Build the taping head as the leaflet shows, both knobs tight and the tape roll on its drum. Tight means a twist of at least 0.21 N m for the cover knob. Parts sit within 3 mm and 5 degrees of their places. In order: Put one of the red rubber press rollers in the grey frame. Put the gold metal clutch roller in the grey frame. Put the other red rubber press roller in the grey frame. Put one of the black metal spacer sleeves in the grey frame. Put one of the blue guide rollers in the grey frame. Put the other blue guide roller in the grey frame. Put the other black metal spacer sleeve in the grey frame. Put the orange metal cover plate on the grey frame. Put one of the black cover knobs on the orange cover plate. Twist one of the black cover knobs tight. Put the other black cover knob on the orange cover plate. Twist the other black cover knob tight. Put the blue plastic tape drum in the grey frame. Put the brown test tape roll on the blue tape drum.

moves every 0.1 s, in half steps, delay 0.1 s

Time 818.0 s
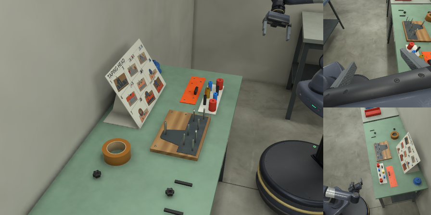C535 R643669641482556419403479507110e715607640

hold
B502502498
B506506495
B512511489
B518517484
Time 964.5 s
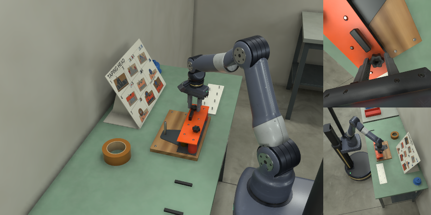C535 R538724565500600499409500541036e574621503

R502498501502390501500
R501498498503390500500
R501500498501392498500
R501498498501394498500
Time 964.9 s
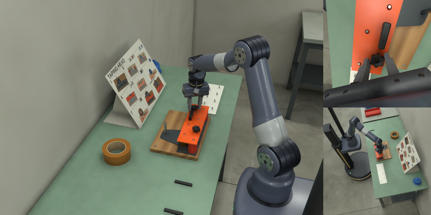C535 R538724565500600500408500460036e574621503

R500500500500392500500
R500498500500390500500
R500500500502390501500
R501498498502392501500
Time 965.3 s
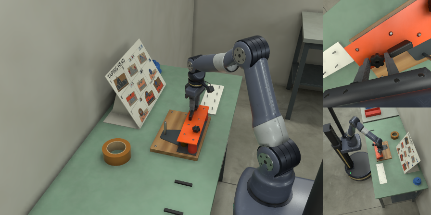C535 R538724566500600499467499406036e574621503

R501498498503392500500
R501498498503390500500
R501500498500390500500
R500500500500392500500
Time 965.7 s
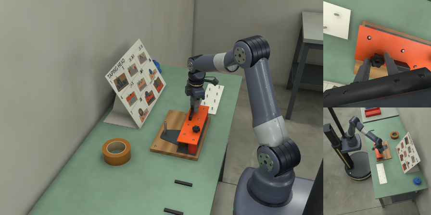C535 R538724565500600500547500412036e574621503

R500500500502392501500
R501498498503390500500
R501498498501416498500
R500498500500458500500
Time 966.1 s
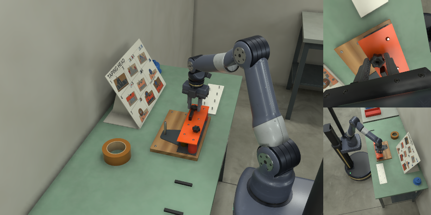C535 R538724565500600500596500471036e574621503

R500500500
hold
hold
R501498498500502500464
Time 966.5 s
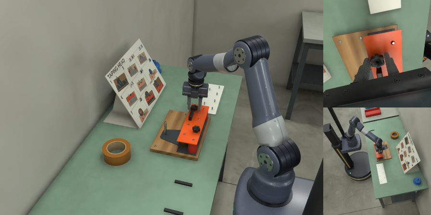C535 R538724566500600499598500481036e574621503

hold
hold
hold
R501498498500524500500
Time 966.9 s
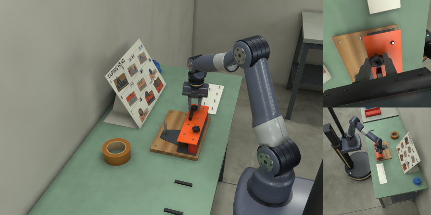C535 R538724565500600499598500481031e574621503

R500498500500568500500
R500498500500598500500
R502500501500608500500
R502498501500610500500
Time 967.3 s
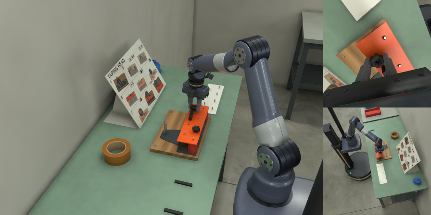C535 R538724565500600500567500426031e574621503

R503498500499608502500
R503498500497608500500
R503498500497610500500
R503498500498608499500
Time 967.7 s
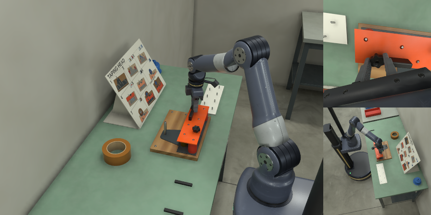C535 R539724565500600500492500400031e575621503

R503498500498610499500
R503498500497608500500
R503498500497608500500
R503500500497610500500
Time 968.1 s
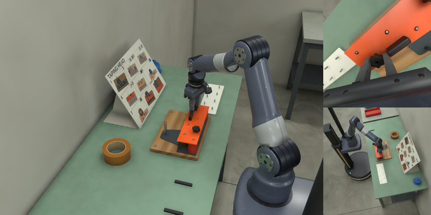C535 R538724565500600500421500438031e574621503

R503500500499610502500
R503500500499612502500
R503500500499610502500
R503500500499610502500
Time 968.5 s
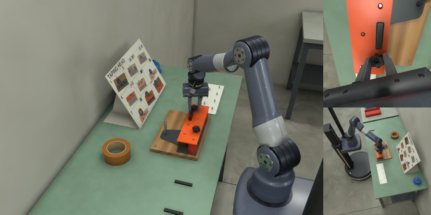C535 R538724565501600500401501516031e574621503

R503498500499610502500
R503498500499608502500
R503498500499608502500
R503498500499608502500
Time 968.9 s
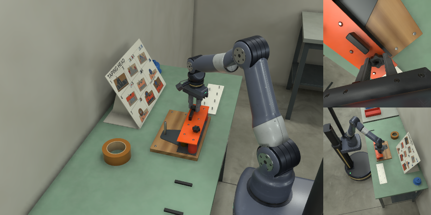C535 R538724565500600500453500588031e574621503

R501498498499610502500
R501500498499612502500
R501500498500610500500
R501500498498608499500
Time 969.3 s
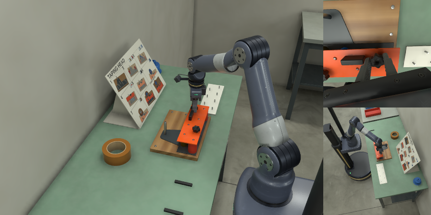C535 R538724565500600500524500597031e574621503

R501500498497608500500
R501500498497584500510
R501498498499540502505
hold
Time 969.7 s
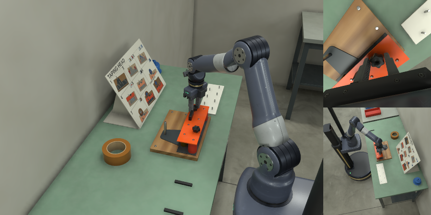C535 R539724565500600500574500568036e574621503

hold
R501500498498474499500
R503500500500432500500
R503500500502402501500
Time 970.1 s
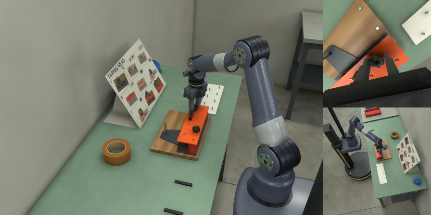C535 R539724565500600499548501588036e574621503

R501498498503396500500
R500498500501392498500
R500500500500392500500
R501500498500394500500
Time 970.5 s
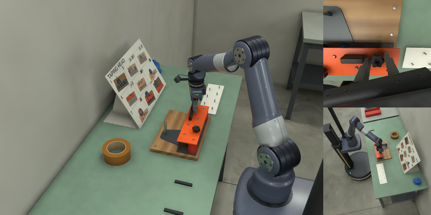C535 R539724565500600499470501595036e574621503

R501498498502396501500
R501498498502392501500
R501498498502392501500
R500500500501392498500
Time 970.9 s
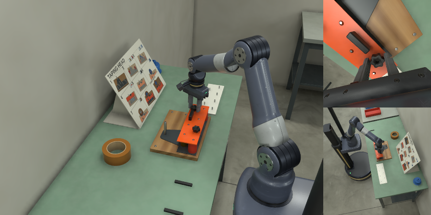C535 R539724565500600500415500553036e575621503

R500500500501392498500
R501500498500394500500
R501498498500392500500
R501498498502394501500
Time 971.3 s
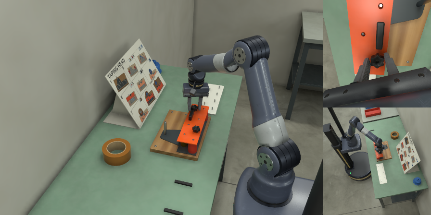C535 R539724565500600499403500475036e574621503

R500498500502396501500
R502498501500396500500
R501500498501392498500
R501500498503394500500
